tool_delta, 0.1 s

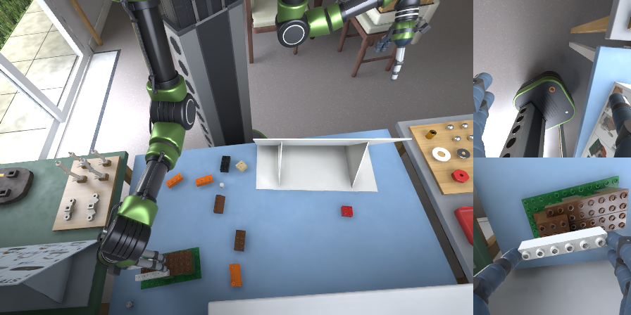R -344 721 98, 0 100 -9, 100 0 3, 93, tips 0 -43 146, 12 64 146, -12 71 147. L 463 646 738, 0 100 0, 4 0 -100, 126, tips 0 75 145, 12 -74 147, -12 -74 147. Base. Camera 863, -9 86 51, 99 10 0

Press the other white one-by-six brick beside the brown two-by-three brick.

R523493509500500499485t500510499i500484502m500500500 L500500500
